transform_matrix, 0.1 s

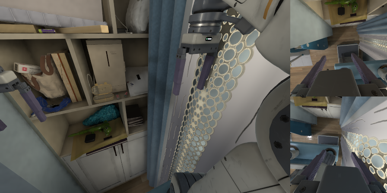R 449 -257 211, 0 0 -100, 0 -100 0, 80. L 572 211 135, 0 0 -100, 0 -100 0, 80. Camera 243 -34 347, 79 -32 -52, -37 -93 0
right matrix: 1.000 0.000 0.000 0.449 0.000 -1.000 0.000 -0.257 0.000 0.000 -1.000 0.211; gripper: 0.080
left matrix: 1.000 0.000 0.000 0.572 0.000 -1.000 0.000 0.211 0.000 0.000 -1.000 0.135; gripper: 0.080

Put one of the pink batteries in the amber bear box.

right matrix: 1.000 -0.001 0.000 0.449 -0.001 -1.000 0.000 -0.257 0.000 0.000 -1.000 0.195
left matrix: 1.000 0.000 0.000 0.572 0.000 -1.000 0.000 0.211 0.000 0.000 -1.000 0.119
